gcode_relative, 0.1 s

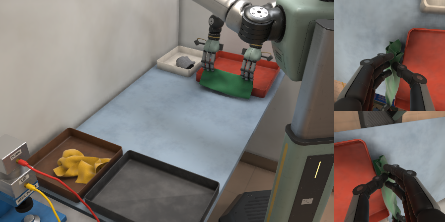R 357 123 116, -23 20 -95, -71 63 31, 0, tips 0 -12 143, 23 -4 145, 0 5 148, -23 -5 145. L 474 289 118, -20 14 -97, 79 -56 -24, 2, tips 0 15 145, 23 0 145, 0 -4 148, -23 1 146. Base. Camera -1071 699 933, 82 -10 -56, -12 -99 0

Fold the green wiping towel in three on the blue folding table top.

T1 G91 G1 X2.0 Y-1.1 Z-0.8
T2 G91 G1 X2.1 Y-1.7 Z-1.4 A0.0 B0.0 C0.0 S0.0
